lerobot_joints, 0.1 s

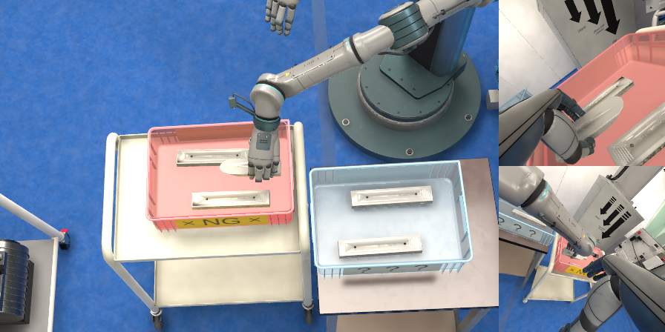R joints 154 47 57 124 85 70 -147, 452 -67 970, 0 0 -100, 95 31 0, 93, tips 15 -10 122, 21 103 119, 4 105 123, -13 105 119, -28 101 98. L joints 108 -4 34 49 -61 -63 113, 744 69 749, 11 -7 -99, -76 -65 -4, 37, tips 15 -22 122, 21 -74 123, 4 -73 123, -12 -73 120, -28 -71 108. Torso joints 630. Camera 1177 700 2571, -21 -32 -92, -71 70 -8
{"right_j1.pos": 154.1, "right_j2.pos": 46.9, "right_j3.pos": 56.7, "right_j4.pos": 123.6, "right_j5.pos": 85.0, "right_j6.pos": 70.5, "right_j7.pos": -146.7, "right_grip.pos": 100, "right_thumb_x.pos": 14.8, "right_thumb_y.pos": -9.7, "right_thumb_z.pos": 122.0, "right_index_x.pos": 21.3, "right_index_y.pos": 103.4, "right_index_z.pos": 119.1, "right_middle_x.pos": 3.9, "right_middle_y.pos": 104.9, "right_middle_z.pos": 122.9, "right_ring_x.pos": -12.6, "right_ring_y.pos": 105.4, "right_ring_z.pos": 119.5, "right_little_x.pos": -28.4, "right_little_y.pos": 101.5, "right_little_z.pos": 98.4, "left_j1.pos": 108.1, "left_j2.pos": -3.8, "left_j3.pos": 33.6, "left_j4.pos": 49.2, "left_j5.pos": -60.9, "left_j6.pos": -63.0, "left_j7.pos": 113.3, "left_grip.pos": 40, "left_thumb_x.pos": 14.8, "left_thumb_y.pos": -21.9, "left_thumb_z.pos": 121.8, "left_index_x.pos": 20.8, "left_index_y.pos": -74.0, "left_index_z.pos": 122.9, "left_middle_x.pos": 3.7, "left_middle_y.pos": -73.3, "left_middle_z.pos": 122.8, "left_ring_x.pos": -12.2, "left_ring_y.pos": -72.6, "left_ring_z.pos": 119.5, "left_little_x.pos": -27.9, "left_little_y.pos": -70.9, "left_little_z.pos": 107.5, "t1.pos": 629.7}

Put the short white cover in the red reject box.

{"right_j1.pos": 154.1, "right_j2.pos": 46.9, "right_j3.pos": 56.7, "right_j4.pos": 123.6, "right_j5.pos": 85.0, "right_j6.pos": 70.5, "right_j7.pos": -146.7, "right_grip.pos": 100, "right_thumb_x.pos": 14.8, "right_thumb_y.pos": -9.7, "right_thumb_z.pos": 122.0, "right_index_x.pos": 21.3, "right_index_y.pos": 103.4, "right_index_z.pos": 119.1, "right_middle_x.pos": 3.9, "right_middle_y.pos": 104.9, "right_middle_z.pos": 122.9, "right_ring_x.pos": -12.6, "right_ring_y.pos": 105.3, "right_ring_z.pos": 119.5, "right_little_x.pos": -28.4, "right_little_y.pos": 101.5, "right_little_z.pos": 98.4, "left_j1.pos": 105.5, "left_j2.pos": -4.8, "left_j3.pos": 31.6, "left_j4.pos": 48.4, "left_j5.pos": -62.3, "left_j6.pos": -60.5, "left_j7.pos": 114.7, "left_grip.pos": 24, "left_thumb_x.pos": 14.7, "left_thumb_y.pos": -39.8, "left_thumb_z.pos": 116.9, "left_index_x.pos": 20.7, "left_index_y.pos": -65.0, "left_index_z.pos": 121.8, "left_middle_x.pos": 4.0, "left_middle_y.pos": -66.9, "left_middle_z.pos": 121.1, "left_ring_x.pos": -11.9, "left_ring_y.pos": -70.1, "left_ring_z.pos": 119.1, "left_little_x.pos": -27.9, "left_little_y.pos": -70.6, "left_little_z.pos": 107.5, "t1.pos": 629.8}
